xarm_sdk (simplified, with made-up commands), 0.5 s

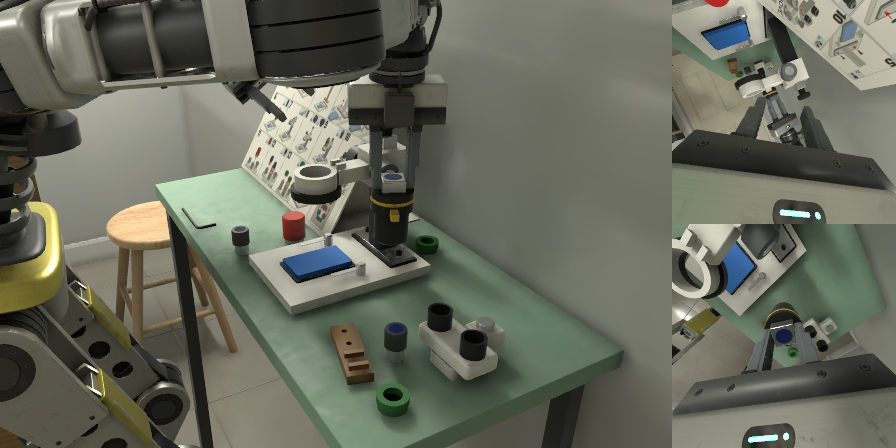R 423 -228 198, 0 0 -100, 92 -39 0, 30. L 394 48 230, 35 -84 -41, 82 7 57, 50. Base. Camera 78 -847 484, 36 82 -44, 92 -40 -1
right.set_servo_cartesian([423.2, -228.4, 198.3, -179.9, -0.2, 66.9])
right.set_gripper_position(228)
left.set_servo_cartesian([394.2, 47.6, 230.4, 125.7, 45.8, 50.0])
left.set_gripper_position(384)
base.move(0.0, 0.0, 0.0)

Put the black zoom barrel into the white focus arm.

right.set_servo_cartesian([416.5, -217.3, 240.2, -180.2, -0.2, 87.2])
right.set_gripper_position(151)
left.set_servo_cartesian([394.2, 47.6, 231.2, 125.6, 45.8, 49.9])
base.move(-0.1, 0.0, 0.0)
